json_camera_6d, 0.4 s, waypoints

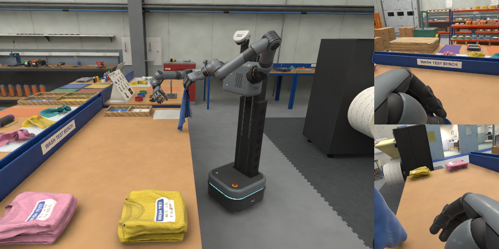R -173 -191 1745, 63 76 -13, -44 22 -87, 36, tips 17 21 123, 26 73 125, 6 73 125, -15 73 121. L -2 -254 1503, -43 60 67, 82 -7 57, 0, tips 16 -45 121, 24 -56 124, 6 -55 123, -13 -51 121. Base. Camera 606, 1 -94 -35
{"right": {"position": [-0.173, -0.191, 1.745], "rotation": [0.634, -0.608, -0.478, -0.443, 0.221, -0.869], "gripper": 0.036, "thumb": [0.017, 0.021, 0.123], "index": [0.026, 0.073, 0.125], "middle": [0.006, 0.073, 0.125], "ring": [-0.015, 0.073, 0.121]}, "left": {"position": [-0.002, -0.254, 1.503], "rotation": [-0.391, -0.795, 0.464, 0.816, -0.065, 0.575], "gripper": 0.000, "thumb": [0.016, -0.045, 0.121], "index": [0.024, -0.056, 0.124], "middle": [0.006, -0.055, 0.123], "ring": [-0.013, -0.051, 0.121]}, "base": [0.000, 0.000, 0.000]}

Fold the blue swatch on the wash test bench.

{"right": {"position": [-0.171, -0.186, 1.746], "rotation": [0.617, -0.628, -0.474, -0.440, 0.224, -0.870], "gripper": 0.036, "thumb": [0.017, 0.021, 0.124], "index": [0.026, 0.073, 0.125], "middle": [0.006, 0.073, 0.125], "ring": [-0.015, 0.073, 0.121]}, "left": {"position": [0.000, -0.299, 1.511], "rotation": [-0.520, -0.759, 0.392, 0.717, -0.139, 0.683], "gripper": 0.000, "thumb": [0.021, -0.069, 0.108], "index": [0.023, -0.038, 0.116], "middle": [0.006, -0.048, 0.120], "ring": [-0.013, -0.051, 0.121]}, "base": [0.000, 0.000, -0.001]}
